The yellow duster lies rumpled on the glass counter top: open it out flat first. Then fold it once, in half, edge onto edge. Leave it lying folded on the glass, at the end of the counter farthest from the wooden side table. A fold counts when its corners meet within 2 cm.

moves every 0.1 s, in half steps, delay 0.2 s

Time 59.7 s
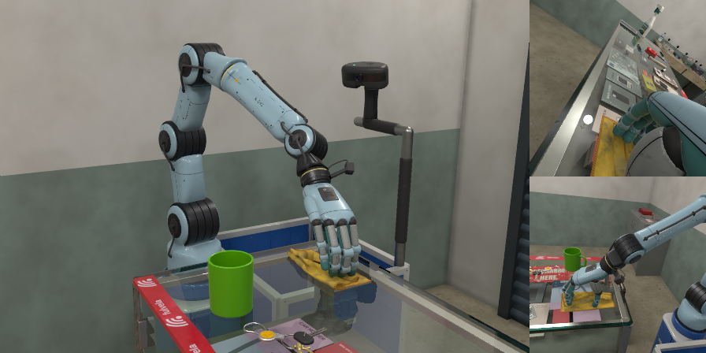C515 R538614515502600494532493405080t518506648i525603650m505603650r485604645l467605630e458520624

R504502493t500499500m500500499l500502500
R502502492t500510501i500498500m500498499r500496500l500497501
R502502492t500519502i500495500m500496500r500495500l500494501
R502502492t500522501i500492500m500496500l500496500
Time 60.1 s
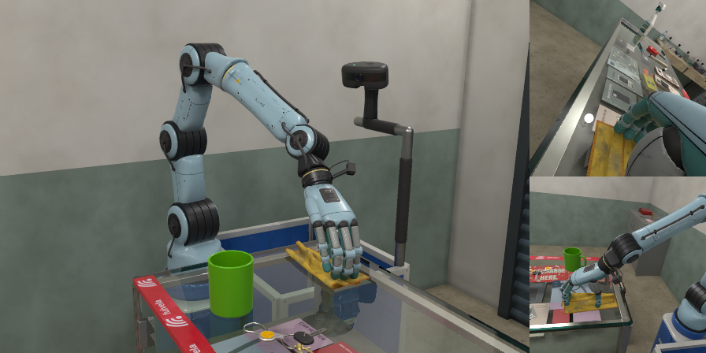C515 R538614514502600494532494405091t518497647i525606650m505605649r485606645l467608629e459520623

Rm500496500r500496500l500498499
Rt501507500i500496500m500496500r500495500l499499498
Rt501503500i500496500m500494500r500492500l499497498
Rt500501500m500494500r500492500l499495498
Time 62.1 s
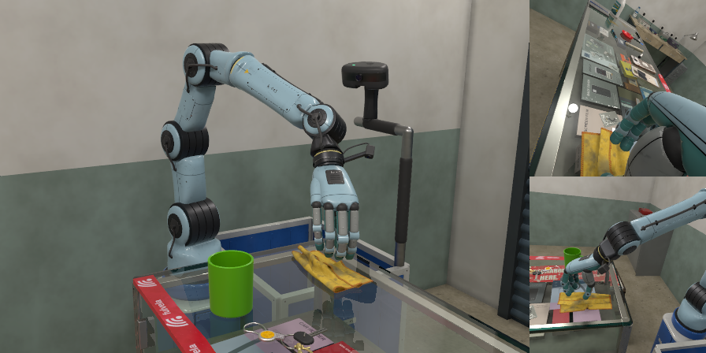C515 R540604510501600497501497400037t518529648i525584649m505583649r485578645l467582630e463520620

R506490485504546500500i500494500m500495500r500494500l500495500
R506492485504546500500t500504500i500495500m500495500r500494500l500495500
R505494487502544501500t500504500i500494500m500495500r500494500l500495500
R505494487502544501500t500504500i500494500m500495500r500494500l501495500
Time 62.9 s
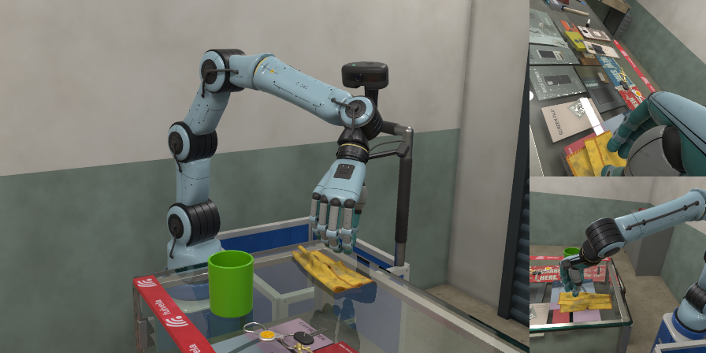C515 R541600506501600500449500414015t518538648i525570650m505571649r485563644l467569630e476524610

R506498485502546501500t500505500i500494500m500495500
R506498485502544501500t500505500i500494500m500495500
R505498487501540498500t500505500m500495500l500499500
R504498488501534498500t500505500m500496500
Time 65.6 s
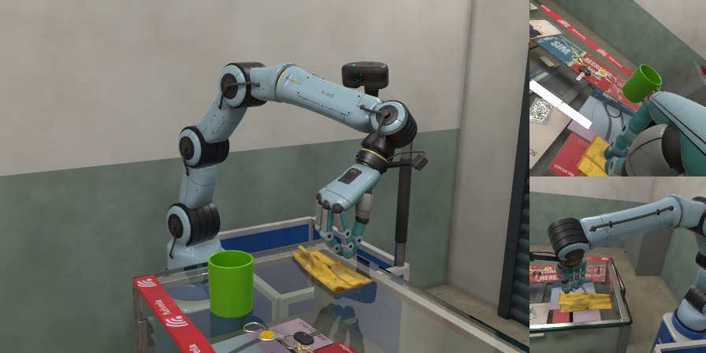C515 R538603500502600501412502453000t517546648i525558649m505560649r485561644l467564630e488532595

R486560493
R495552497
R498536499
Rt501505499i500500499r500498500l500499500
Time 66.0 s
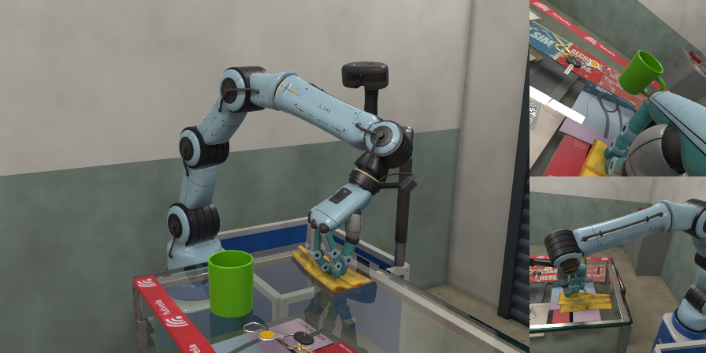C515 R535612498502600500408502461000t517546648i525558649m505560649r485561644l467564630e488534593

R500506500t501510497i500495498m500499499r500496500l500496500
Rt502516494i499492497m500497498
Rt503518493i499492496
Rt503517494
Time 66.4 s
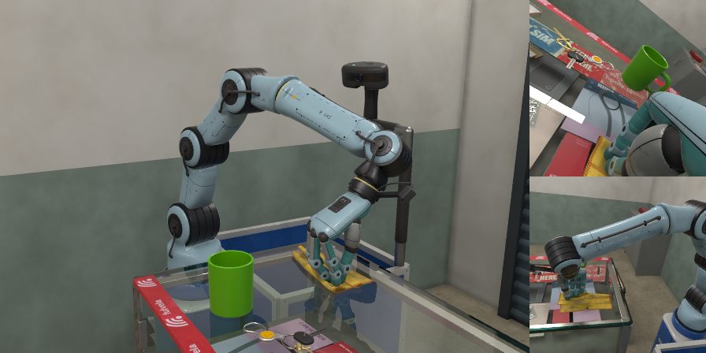C515 R535615498502600500408502461000t516548648i525557648m505559648r485558645l467561630e489534592

hold
Rt503507497i500503501m500505501r499507502l498507501
R502502501t502486501i502523504m500517502r499524503l497523503
R504502500t502468501i500534503m499536502r499536501l499534501
Rt502466502i502542501m500531501r500528499l502533498
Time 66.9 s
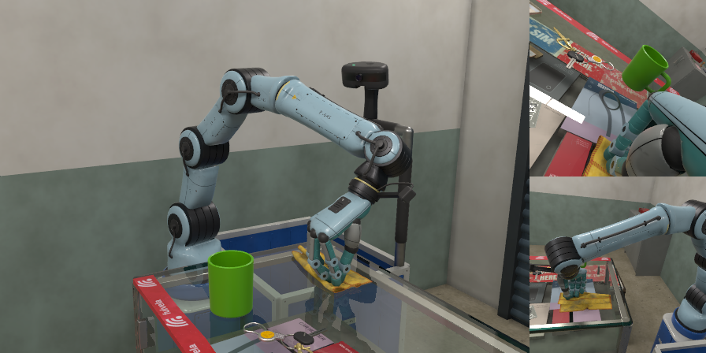C515 R535615498502600500408502461000t516548647i525560649m505564648r484566646l465568632e489534592

R505506498t500476500i498532496m501520499r502513498l503520497
Rt500489499i498526493m501510499r501510498l502509498
R505506498t500496499i497515494m500505500r501507499
Ri500505498m500504500
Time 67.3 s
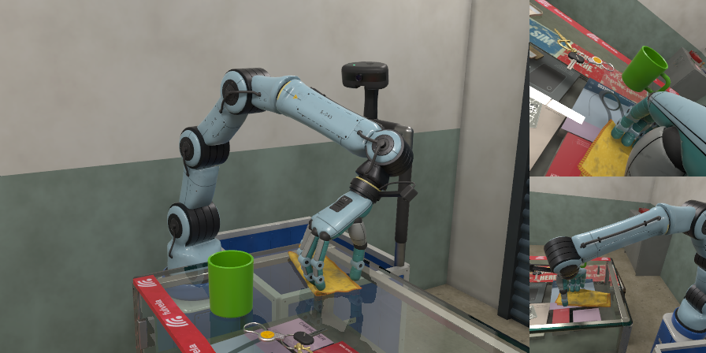C515 R535615497501600500408501461067t518514648i525601648m505595649r485594645l467601630e489535592

R504504500i501494503m500503500
R504504500i501491504
R505502498m500503501
R505502498
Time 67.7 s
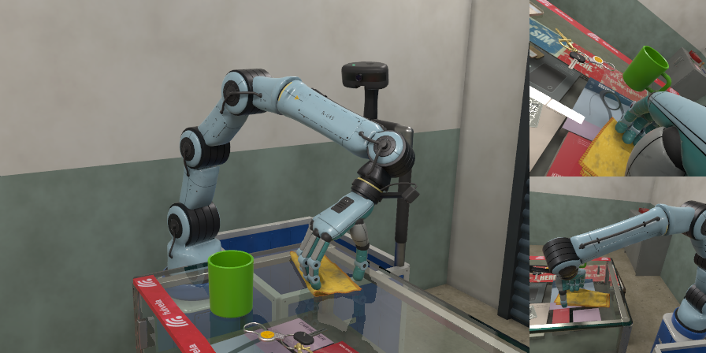C515 R536615497501600500408501461071t518512648i525604647m505598648r485599645l467601630e490535591

R505502498i501498500
Ri501498500m500501501
R505504498m500500501
hold
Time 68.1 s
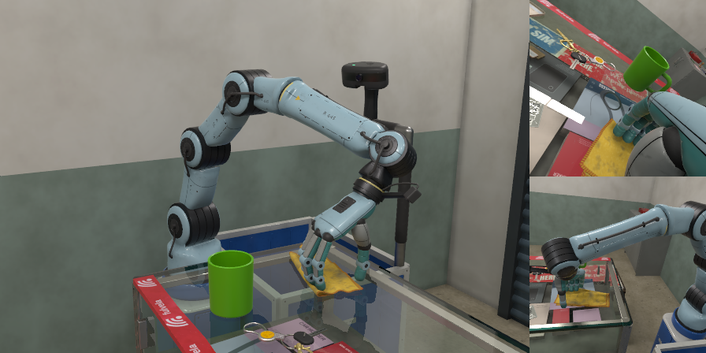C515 R537615497501600500408501461070t518512648i525599649m505600649r485599645l467601630e490535591

R507504499
Rm500499501
R506504501i499500500
R504504500
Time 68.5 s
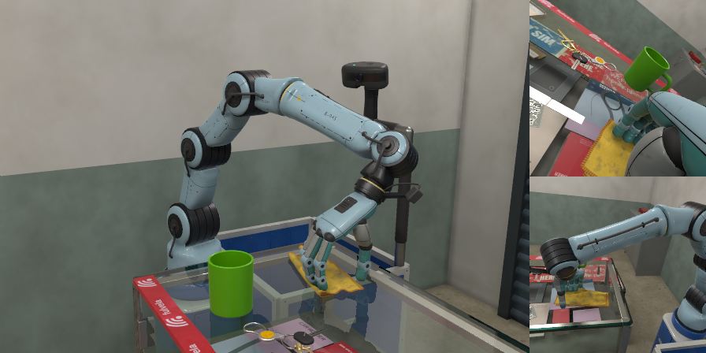C515 R537615497501600500408501461069t518512648i525598649m505600649r485599645l467601630e491536591

R505504498m500499500
R505504498
R505504498m501499500
R504504500
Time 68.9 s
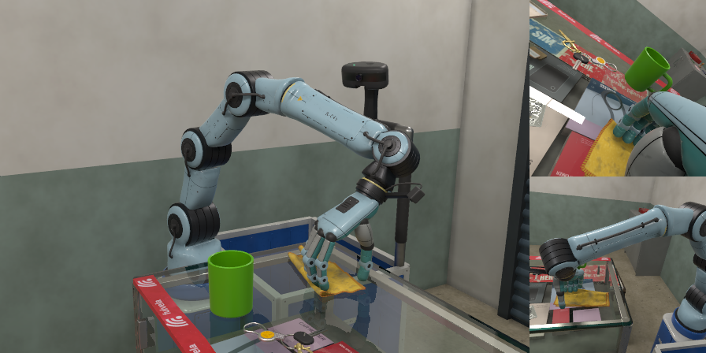C515 R538615496501600500408501461069t518512648i525598649m504599649r485599645l467601630e491536590

R504504500
R504504500
R504504500
Rm500499500
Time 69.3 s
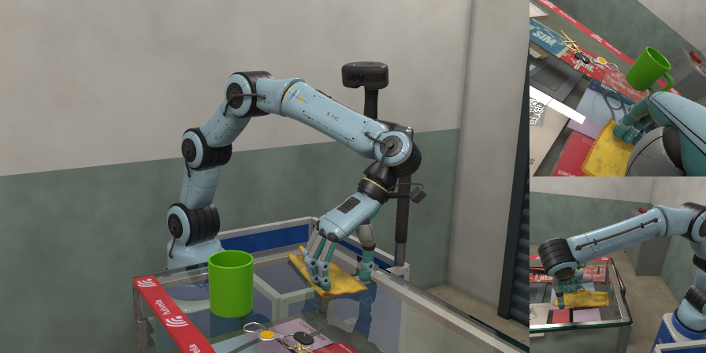C515 R539615496501600500408501461069t518512648i525598649m505599649r485599645l467601630e492536590

hold
hold
R499482502i501500500
R495460509t500502500i501498500m499498500r500498500l500498500
R484442530t500506500i500495500m500495500r500495500l500494500
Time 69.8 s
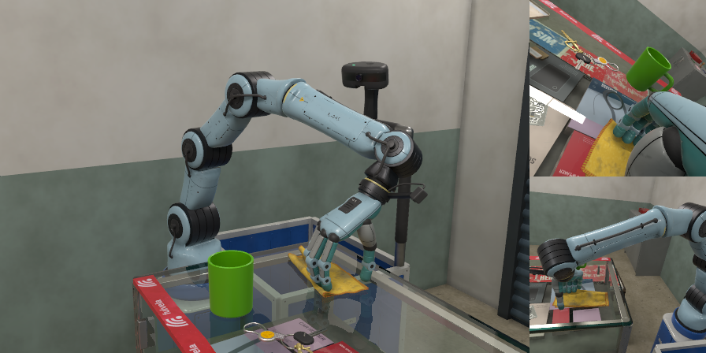C515 R539615496501600500408501461069t518512648i524598649m505598649r485599645l467601630e492536590

R471442555500502500500t500509500i500491500m500492500r500492500l500491500
R458454582500508500500t500511500i500490500m500490500r500490500l500490500
R449470598499514502500t500511500i500489500m500489500r500489500l500495500
R447486603499518502500t500508500i500495500m500495500r500495500l500495500
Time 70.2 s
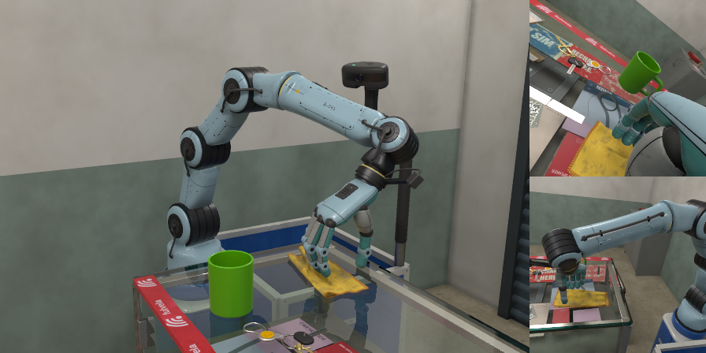C515 R536606502502600500408502462055t518519648i525592649m505592649r485593645l467594630e486531597

R450496600500520504500t500502500i500496500m500496500r500496500l500496500
R457500583500518504500t500498500i500500501m499500500r500498500l500496500
R468502562503514504500t500503499i500497500m500498500
R481502537t500501500i500499500m500499500
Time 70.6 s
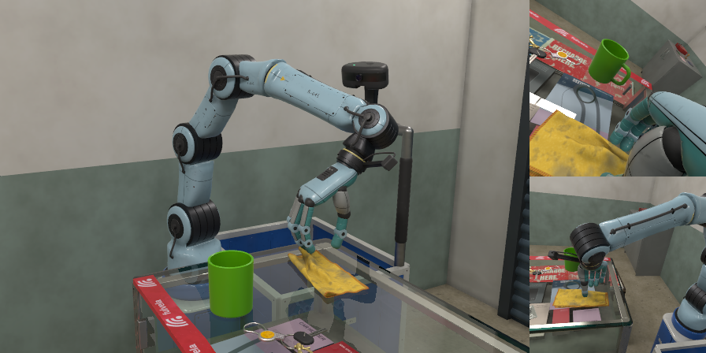C515 R528604519501600499404500471039t518527648i525584649m505584649r485585645l467587630e478525608

R491500518502506501500t500502500i500498499
Rt500506499i500496499m500498499
Rt500500501i499500500m500500501
Rt500500501i500502500m500500501
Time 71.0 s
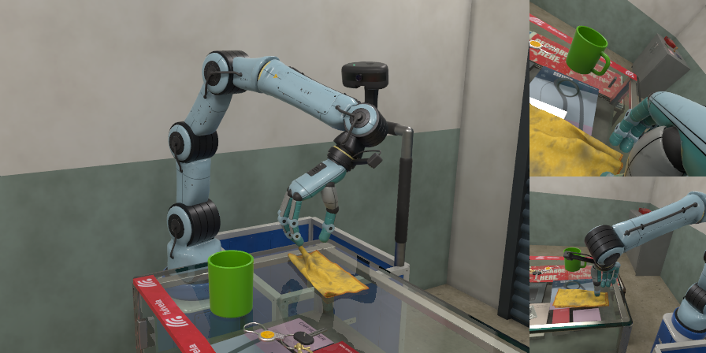C515 R524604525500600499403500476036t518528648i525582649m505583649r485583645l467586630e476524610

Rt500498501
R500510500
R500526500m500500499
R500538500
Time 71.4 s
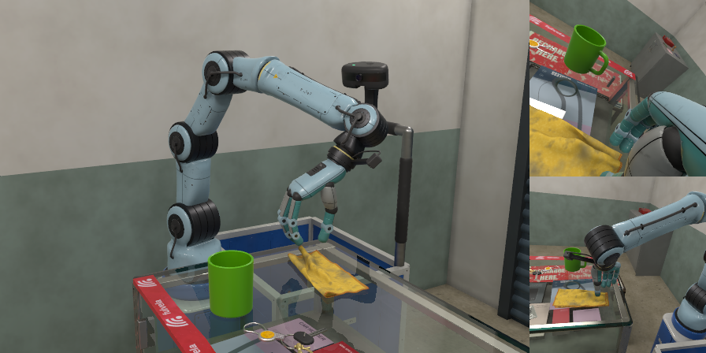C515 R524604525500600499403500477036t518529648i525582649m505583650r485583645l467586630e476524610

R500540500
R500536500
R500530500
R499524502
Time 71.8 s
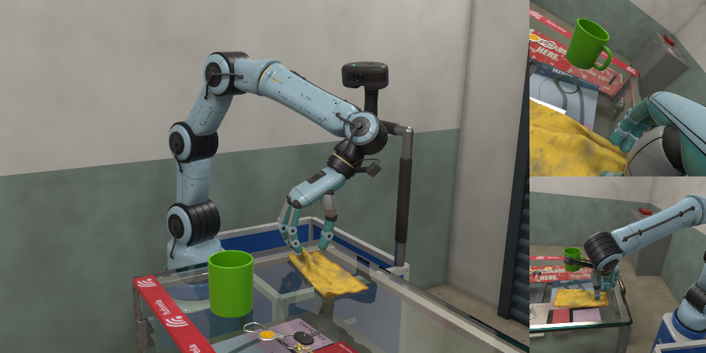C515 R524610525500600499403499477036t518529648i525583649m505582649r485583645l467586630e477526609

R500522500
R502518501
R502512501
hold
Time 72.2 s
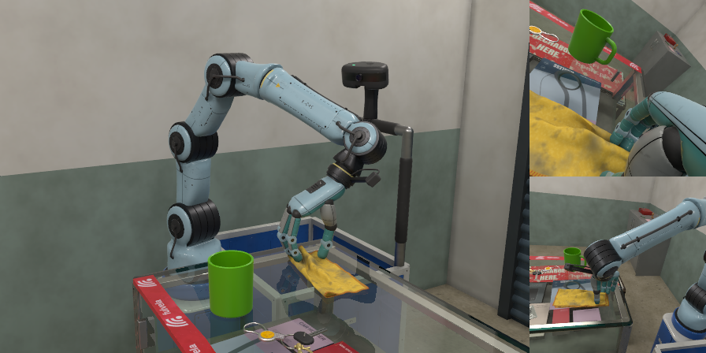C515 R524614525500600499403500477036t518529648i525583649m505582649r485583645l467586630e478526608

Rt500499500
hold
Rt500498500
Rt500496500i500501501m500502501r500502500l500502500
R496504500t500492500i500505501m500505501r500505500l500505500
R494504499t500487499i500508500m500509500r500508500l500508500
R492504498t500483500i500513500m500514500r500510500l500510500
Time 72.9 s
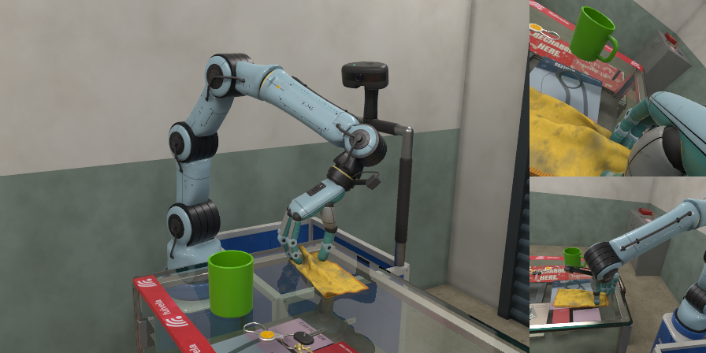C515 R524615525500600499403500477037t518529648i525583649m505583649r485584645l467587630e478526608

R492504498499500502500t501481499i500516499m500517499r500511500l501510500
R492502498t501485500i500518499m500519500r500511500l500511500
R491502500t500493500i500518498m500518499r500510500l501508500
R491502500i500514499m500514500
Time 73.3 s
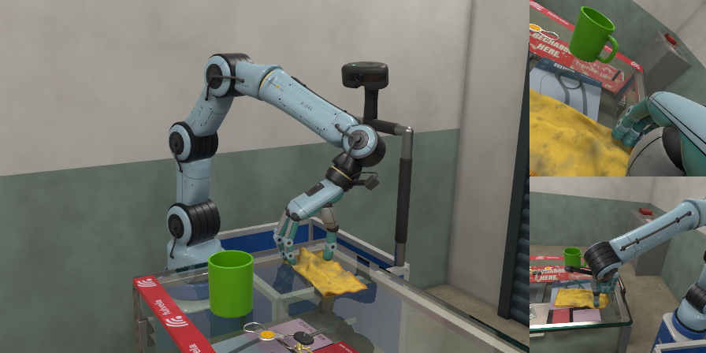C515 R523615525499600499403499477072t518509647i525599649m505599648r485597645l467599630e477526608

R491502500
R492502498501500503500t500500501i500499501m500503500l500502500
R492502498t500506501i500493502m500500501r500499500l499500500
R490502497t501511500i500489501m500496501
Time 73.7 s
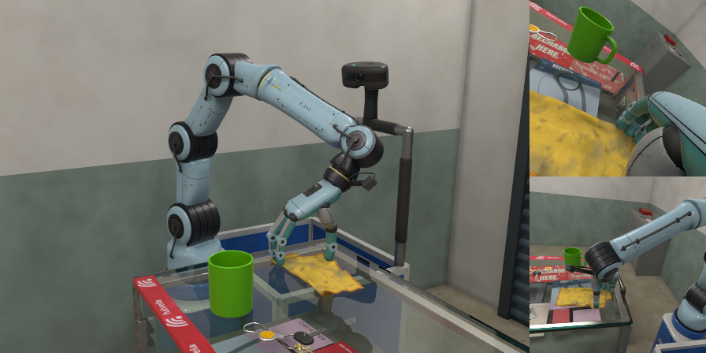C515 R522615525499600499403499477090t518506648i525615648m505613648r485605645l468606630e477526609

R490502497t501517499i500488501m500494501
R490502497t501517499i500490500m500494500
R492502498i500492500m500494500r500497500l500501499
R492502498499500502500t500505500i500495500m500494500r500493500l499497499
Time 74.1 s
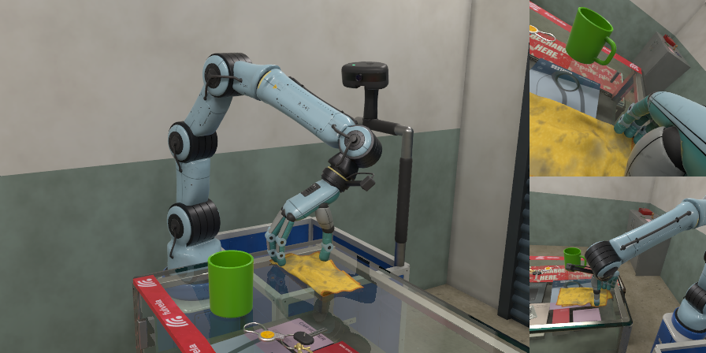C515 R521615524499600499403499477074t518515648i525604649m505610649r485604645l468603631e476526609

R492502498t500501500i500496500m500494500r500492500l499496499
R494502499t500499500m500495500r500493500l499495498
Ri500498500r500495500l500497499
Rt500499500m500498500r500496500l500497500
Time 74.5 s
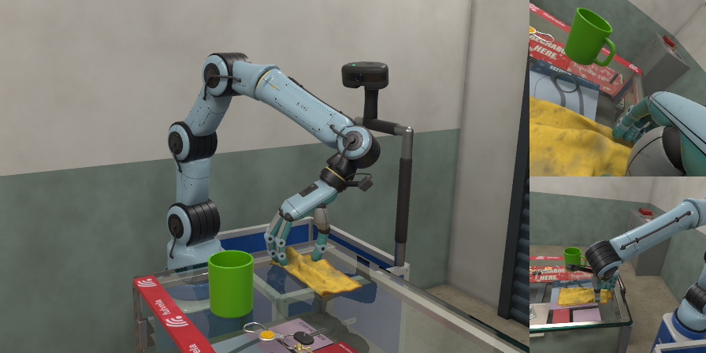C515 R519615524498600499403498477055t518525647i525595649m505601649r485597645l467598631e476526609

Rt500499501
Rm500499500
Rt500498500m500499500r500499500l500499500
Rt500499500i500499500m500498500r500499500l500499500
R500500500t500501500i500498500
R500488500t500506500i500496500m500497500r500499500l500499500
R502472501500498500500t500512498i500493499m500496499
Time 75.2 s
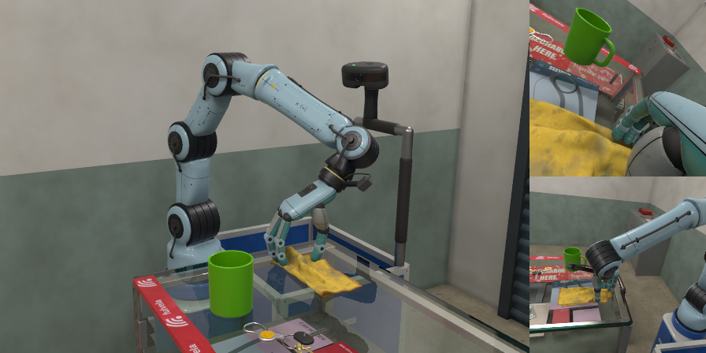C515 R519615524498600499403498477054t518524648i525593649m505598649r486591645l467594630e476526609

R504456500500490500500t501515497i500492498m500495499r500498500l500498500
R508450502501484498500t501512498i500492499m500494500r500496500l500497500
R510452503502480496500t500508498i500494499m500495500r500496500l500496500
R508464502500484496500t499488503i500501502m500500501r500498500l500498500
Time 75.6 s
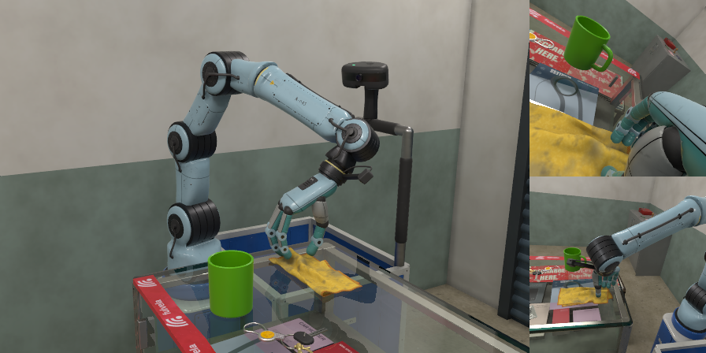C515 R520609524498600499404498473032t519539645i525584648m505592648r486589645l467591630e474524611

R504478502i500502501m500498501r500498500l500498500
Rm500496501
Rm500495500
hold
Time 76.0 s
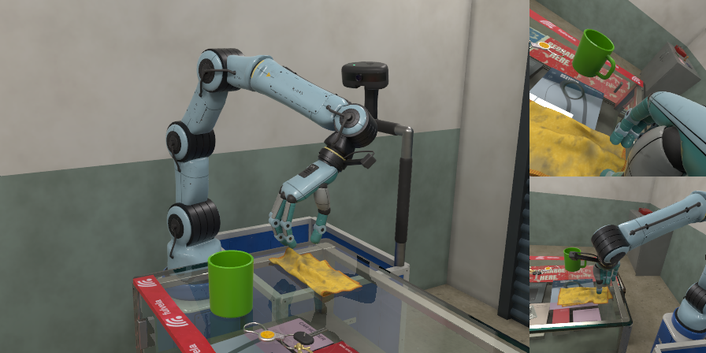C515 R521604524500600499406500466041t518528648i525584649m505589649r486586645l467589630e472523613

R499500502500502500500t500503500i500498500m500498500r500498500l500498500
R498500508500510500500t500505500i500496500m500495500r500495500l500495500
R495502518500520500500m500495500
R494502529502530501500t500501500i500500501m500498500r500496500l500496500
R491502534502538501500t500505499i500498500m500499500
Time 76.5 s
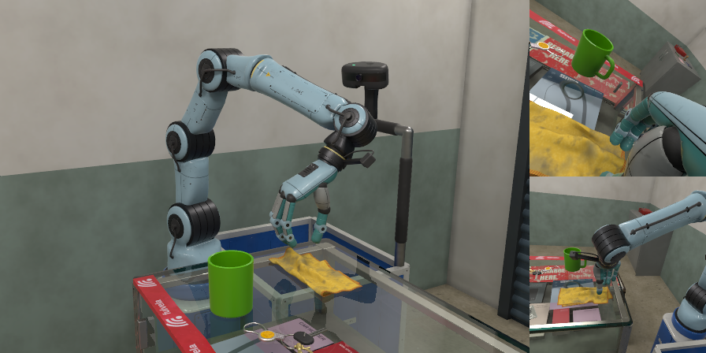C515 R521604525500600499405500467036t518530648i525582649m505584649r486584645l467586630e472523613

R491502538502544501500t500501500m500498500
R491506538502544501500t500504499i500497499
R491512534502542501500t500498500i500499500
R492522528502536501500
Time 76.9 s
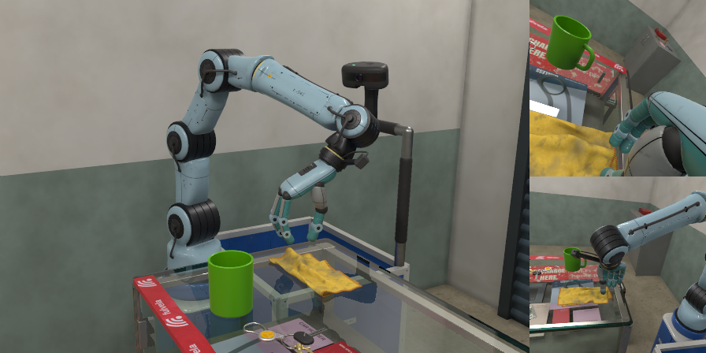C515 R519605530500600499401500487029t518534648i525580649m505581649r486580645l467582630e473523612

R495538518
R496550512
R497548505
R498536504
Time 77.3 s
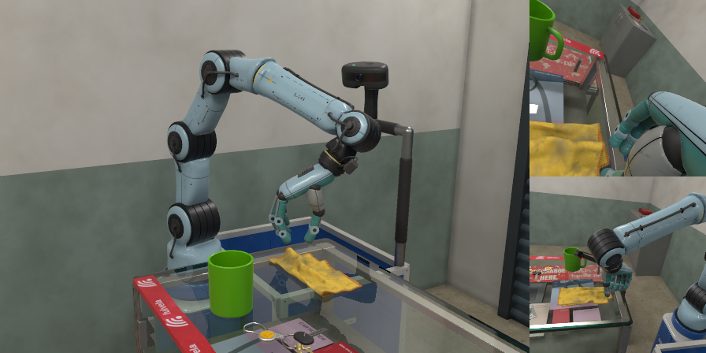C515 R518609535499600500400499509029t518532648i525579649m505579649r486580645l467582630e475525610

R500520500
hold
hold
R497502501m500499500l500499500
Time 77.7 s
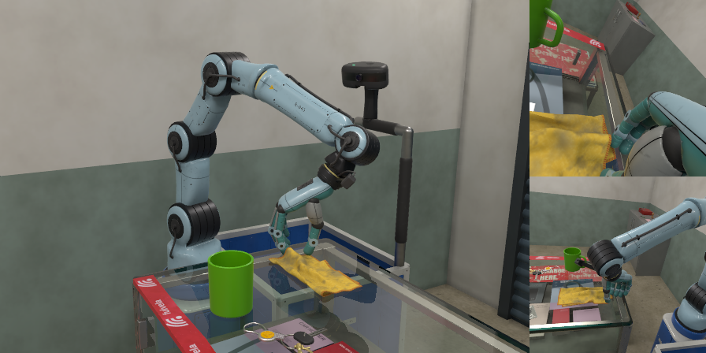C515 R518615535499600500400499509029t518532648i525579649m505579649r486580645l467582630e475525610

R496502500t500503500i500496500m500496500r500496500l501495500
R493502501t500504500i500495500m500495500r499495500l501494500
R493502501m500495500l500494500
R493502501t500503500i500495500m500495500r500495500l500495500
R493502501t500503500i500496500m500495500r500495500l500495500
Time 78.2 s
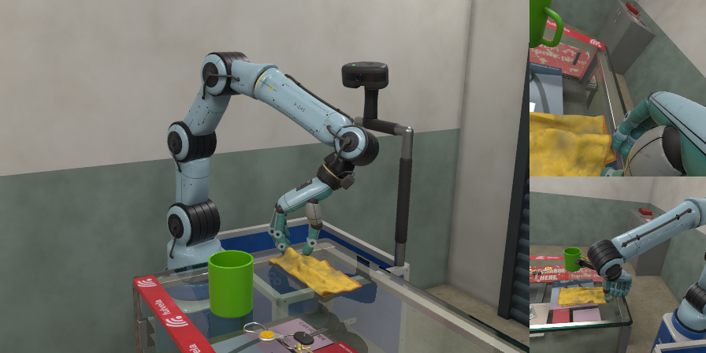C515 R517615535499600500400499509022t518535648i525575649m505575649r485576645l468577630e475525610

R493502501t500503500i500496500m500495500r500495500l500495500
R492502503t500504500i500496500m500495500r500495500
R492502503t500504500
R493502501t500504500i500498500
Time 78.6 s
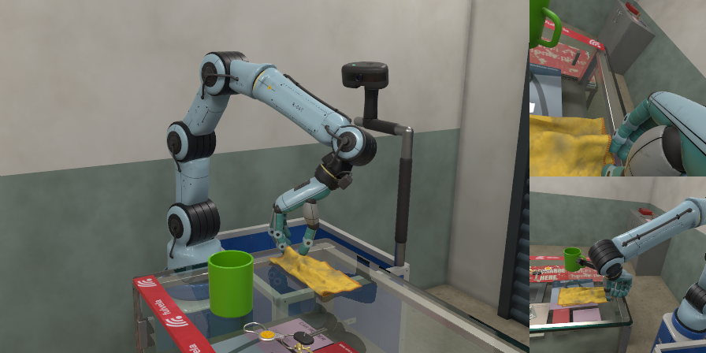C515 R516615535499600500400499509014t518538648i525570649m505570649r485571645l467572630e474525610

Rt500504500
R497500501
R499486502t500501501i500502501m500502500r500502500l500501500
R501470503t500496500i500506500m500505500r500505500l500505500
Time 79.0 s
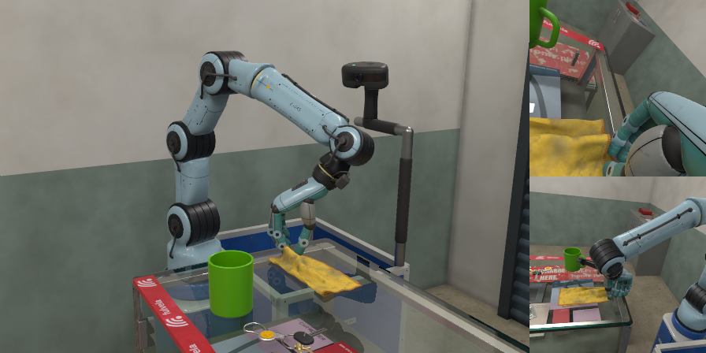C515 R515615536500600500400500509007t518542648i525566649m505567649r485567645l467570630e473525611

R501460498500494500500t500493500i500507500m500508500r500507500l500507500
R501458494500486500500i500506500r500506500l500506500
R499458484500478500500
R500458478500472500500
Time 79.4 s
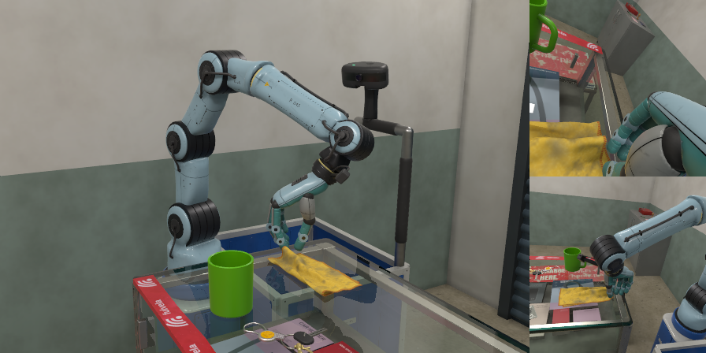C515 R515611536499600500400499509013t518540648i525571649m505571649r485572645l467574630e473524612

R500462478500474500500
R500470482500478500500
hold
R498492495498494499500
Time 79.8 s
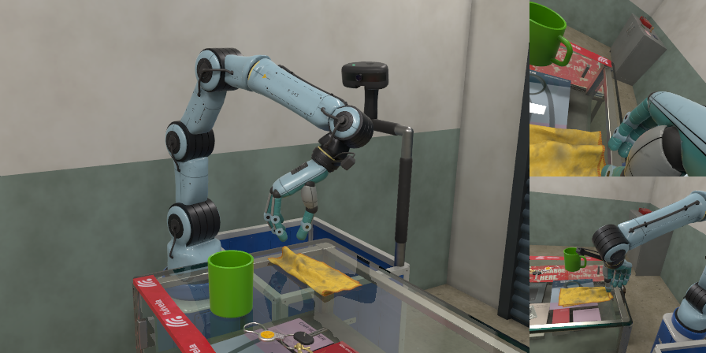C515 R515604533500600500400500494020t518537648i525574649m505575649r485575645l467578630e471523614

hold
hold
hold
R499502497500492500500t500499500i500502500m500501500r500501500l500502500
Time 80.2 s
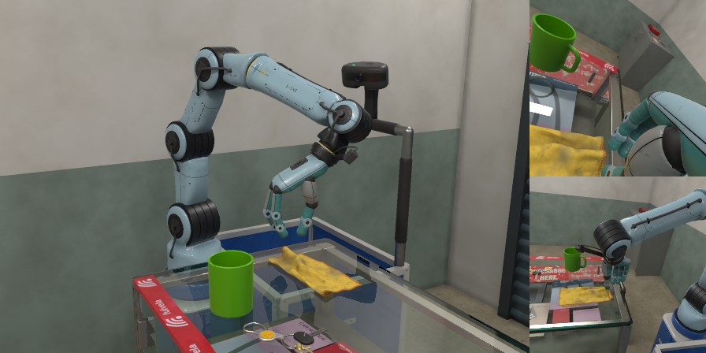C515 R515602531500600500401500489020t518537648i525574649m505575649r485575645l467578630e470522614

R499506493500484500500t500495500i500505500m500505500r500505500l500505500
R500510487499472502500t500494500i500506500m500506500r500506500l500506500
R498514483499466502500
R498516481499462502500
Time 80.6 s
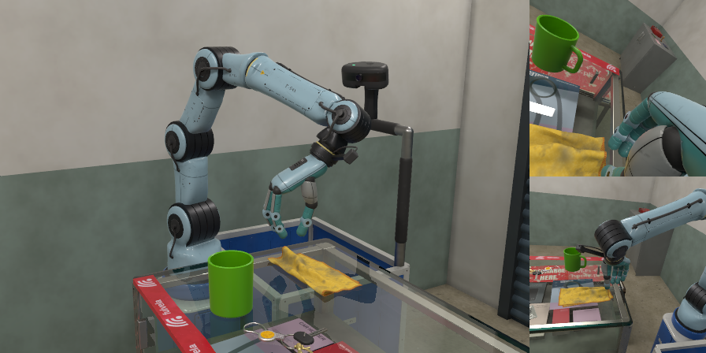C515 R515603530500600500401500483026t518534648i525577649m505578649r485578645l467581630e469522615

R497516480499464502500
R499512484499470502500
R497512487499476502500
R499518493
